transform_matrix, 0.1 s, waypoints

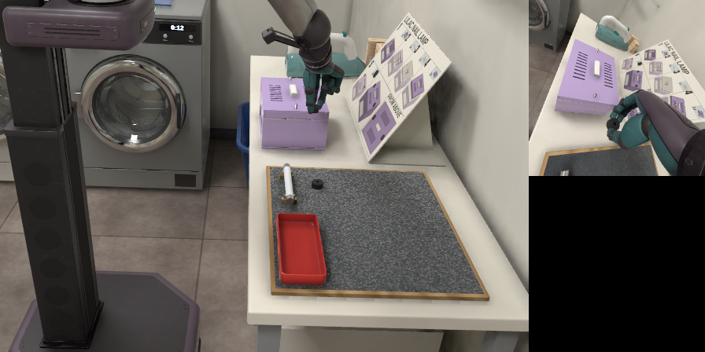R 527 -10 152, -1 1 -100, 43 90 0, 17, tips 15 29 124, 23 61 125, 6 61 125, -10 43 56, -22 42 51. Base. Camera 369 -1260 685, 4 86 -50, 100 -1 5
matrix: -0.904 0.427 -0.005 0.527 0.427 0.904 0.005 -0.010 0.007 0.002 -1.000 0.152; gripper: 0.017; thumb: 0.015 0.029 0.124; index: 0.023 0.061 0.125; middle: 0.006 0.061 0.125; ring: -0.010 0.043 0.056; little: -0.022 0.042 0.051
base: 0.000 0.000 0.000

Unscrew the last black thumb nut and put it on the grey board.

matrix: -0.161 0.987 0.002 0.536 0.987 0.161 0.001 -0.073 0.001 0.002 -1.000 0.083; gripper: 0.002; thumb: 0.017 0.050 0.118; index: 0.023 0.052 0.122; middle: 0.006 0.053 0.122; little: -0.021 0.041 0.051
base: 0.000 0.000 0.001
